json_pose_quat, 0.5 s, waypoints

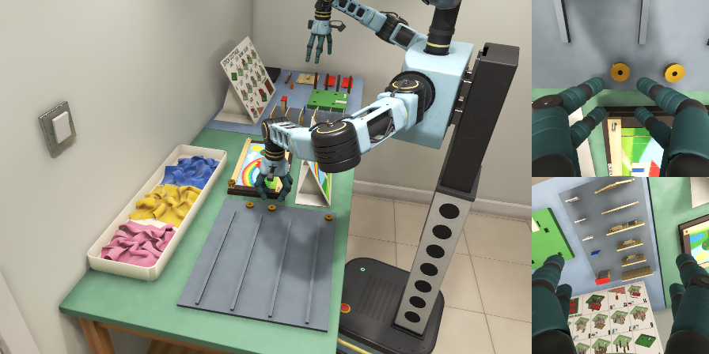R 495 -252 321, 0 0 -100, 0 100 0, 112, tips 19 -66 131, 19 66 131, -19 66 131, -19 -66 131. L 382 324 60, 0 0 -100, 95 32 0, 32, tips 19 24 131, 19 -24 131, -19 -24 131, -19 24 131. Base. Camera -69 1231 798, 39 -74 -56, -88 -48 2
{"right": {"position": [0.495, -0.252, 0.321], "rotation": [0.001, 0.000, -1.000, 0.000], "gripper": 0.112, "thumb": [0.019, -0.066, 0.131], "index": [0.019, 0.066, 0.131], "middle": [-0.019, 0.066, 0.131], "ring": [-0.019, -0.066, 0.131]}, "left": {"position": [0.382, 0.324, 0.060], "rotation": [0.000, 0.584, 0.812, -0.001], "gripper": 0.032, "thumb": [0.019, 0.024, 0.131], "index": [0.019, -0.024, 0.131], "middle": [-0.019, -0.024, 0.131], "ring": [-0.019, 0.024, 0.131]}, "base": [0.000, 0.000, 0.000]}

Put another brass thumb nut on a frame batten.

{"left": {"position": [0.379, 0.323, 0.024]}}
